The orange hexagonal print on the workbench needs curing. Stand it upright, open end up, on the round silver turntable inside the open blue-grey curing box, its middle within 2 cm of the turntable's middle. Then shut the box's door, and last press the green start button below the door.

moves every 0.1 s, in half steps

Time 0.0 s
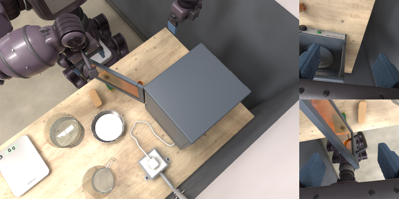C573 R447672337500600500423500436094e366644310 L531670378500600499576501565094e538653460

hold
hold
L497502497
L492506493497500503500
L485510487494498504500e500498500
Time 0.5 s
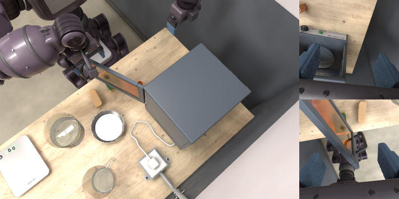C573 R447672337500600500423500436094e366644310 L530671377499600498576503565094e538653460

L480514483494498506500e499496497
L475516479494498506500e499496497
L468520477491496509500e499498497
L463522473490494511500e499498497
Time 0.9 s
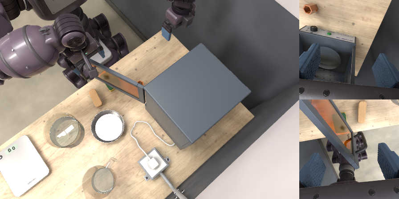C573 R447672337500600500423500436094e367644310 L524675373493599492574511566094e538652459

L457526471489494513500e498498493
L451528469488494517500e499500491
L446530467487492521500e498496493
L442532466486490523500e498496493
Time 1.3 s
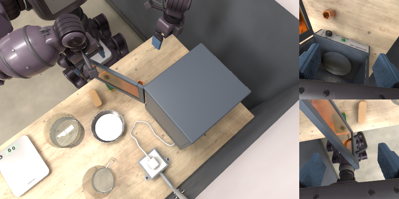C573 R447672337500600500423500436094e367644310 L513681366481597483568526569094e538652458

L435532468488488523500e498498493
L430532468489484528500e497496491
L430532470490482530500e497494495
L429530472491480533500e498498493
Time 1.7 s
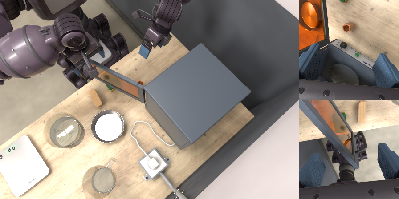C573 R447672337500600500423500436094e366644310 L499688359465589472553544573094e537651456

L429530474492478535500e498498493
L430530477494474538500e498498493
L431528479496472539500e497498491
L437526481497470539500e497496491
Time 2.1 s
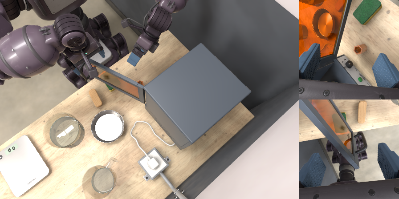C573 R447672337500600500423500436094e366644310 L484694354449576460524557578094e537651454

L442524483499468540500e496494492
L448524485501464540500e496494492
L456522487503462541500e496496492
L464524488505460542500e497496491
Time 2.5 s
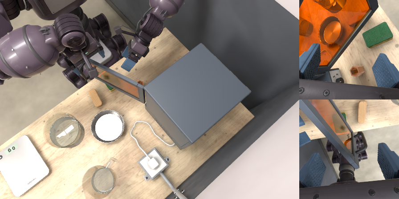C573 R447672337500600500423500436094e366644310 L474699350440560447486557581094e536649452

L474526489508460540500e497496491
L482526492508458539500e498498493
L491526495509458537500e496494492
L498528499508456534500
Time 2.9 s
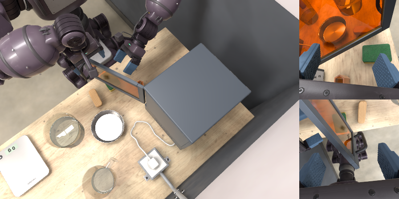C573 R447672337500600500423500436094e367644310 L471704349444547432447543573094e535648450

L506530500508456532500
L512530502509456530500
L519530506510456527500e494490492
L522528510509458524500e494488492
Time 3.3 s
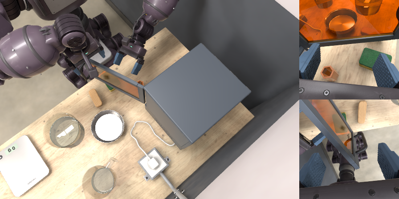C573 R447672337500600500423500436094e366644310 L474711349459541419419524553094e534647448

L526528511508460522500e496492494
L531532515506462519500e497494495
L530528516505464516500e496492494
L530526518506466515500e494494492
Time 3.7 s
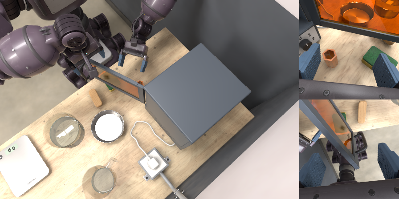C573 R447672337500600500423500436094e366644310 L480717353477540411405510529094e534646447

L528520518505468510500e496494494
L528522518504470508500e499498496
L526518517504474508500e497496495
L522516516502480507500e499496497
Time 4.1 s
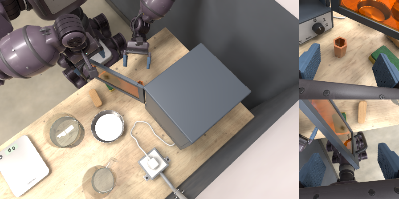C573 R447672337500600500423500436094e367644310 L485721356492542409400502509094e533645446

L518510515501484504500e497496497
L515508511501486503500
L512508508501490503500
L507506504502494501500
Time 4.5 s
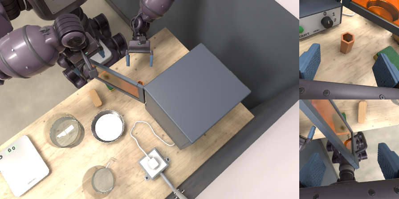C573 R447672337500600500423500436094e366644310 L488723359499542409400500501094e533645446

hold
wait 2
L500500500
L501500498
L499510489500498500500
